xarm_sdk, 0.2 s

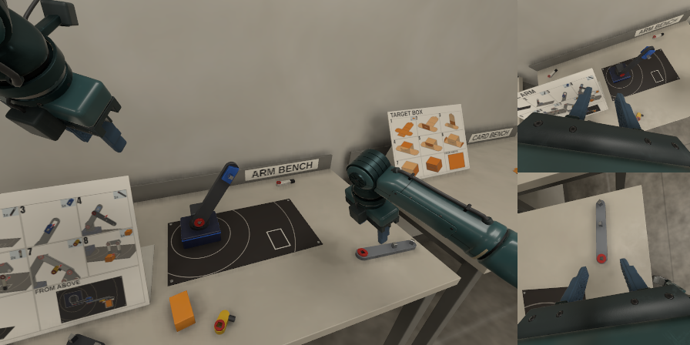R 564 -278 129, 21 -34 -92, -91 -40 -6, 58. L 455 236 411, 63 10 -77, -16 -95 -25, 43. Base. Head 0 30. Camera 120 0 545, 87 0 -50, 0 -100 0
right.set_servo_cartesian([563.8, -277.8, 129.3, -176.2, -23.0, -67.9])
right.set_gripper_position(446)
left.set_servo_cartesian([454.7, 235.9, 410.6, -161.8, -36.1, -20.5])
left.set_gripper_position(331)
base.move(0.0, 0.0, 0.0)
head.move(0.1, 30.0)

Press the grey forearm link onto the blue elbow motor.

right.set_servo_cartesian([581.6, -281.3, 104.0, -178.5, -26.5, -74.2])
left.set_servo_cartesian([432.1, 263.6, 437.0, -166.7, -34.8, -20.7])
base.move(-0.1, 0.0, 0.0)
